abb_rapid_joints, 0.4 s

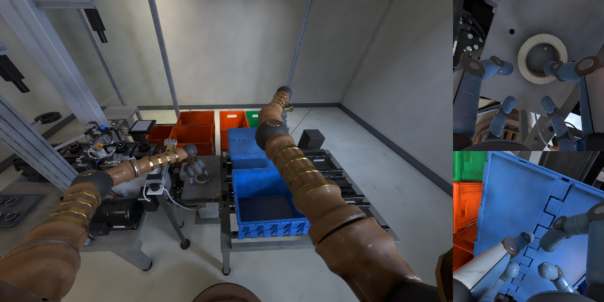R joints -15 87 88 44 100 77 -5, 976 -336 332, 23 -1 -97, -88 42 -22, 15, tips 0 0 179, 34 0 132, 0 34 132, -34 0 132. L joints 35 70 -101 79 -116 69 31, 796 168 91, 18 -2 -98, 93 -33 17, 76, tips 0 48 179, 47 0 179, 0 -47 179, -47 0 179. Torso joints 330. Camera 124 -3 921, 74 -3 -67, -4 -100 0
T_ROB_R: MoveAbsJ [-14.7,86.6,87.9,43.9,100.2,76.7,-5.2], vmax, fine, tool0;
T_ROB_R: g_MoveTo 14.9;
T_ROB_R: Set_thumb [0.0,-0.1,179.0];
T_ROB_R: Set_index [34.0,0.1,132.3];
T_ROB_R: Set_middle [0.0,34.4,131.9];
T_ROB_R: Set_ring [-34.0,-0.2,132.4];
T_ROB_L: MoveAbsJ [34.6,69.6,-100.5,78.7,-116.2,68.8,31.4], vmax, fine, tool0;
T_ROB_L: g_MoveTo 75.7;
T_ROB_L: Set_thumb [0.0,47.9,178.9];
T_ROB_L: Set_index [47.3,0.0,179.0];
T_ROB_L: Set_middle [0.0,-47.4,179.0];
T_ROB_L: Set_ring [-47.3,0.0,179.0];
Set_torso [329.6];

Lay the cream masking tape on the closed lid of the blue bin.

T_ROB_R: MoveAbsJ [-16.7,89.8,87.6,57.6,100.2,78.1,-7.5], vmax, fine, tool0;
T_ROB_R: g_MoveTo 14.7;
T_ROB_R: Set_index [33.9,0.0,132.2];
T_ROB_R: Set_middle [0.0,34.5,131.7];
T_ROB_R: Set_ring [-34.0,-0.3,132.1];
T_ROB_L: MoveAbsJ [32.7,66.4,-102.1,73.2,-116.6,66.2,29.7], vmax, fine, tool0;
T_ROB_L: g_MoveTo 72.4;
T_ROB_L: Set_thumb [0.0,44.8,178.9];
T_ROB_L: Set_index [44.3,0.0,179.0];
T_ROB_L: Set_middle [0.0,-44.4,179.0];
T_ROB_L: Set_ring [-44.3,0.0,179.0];
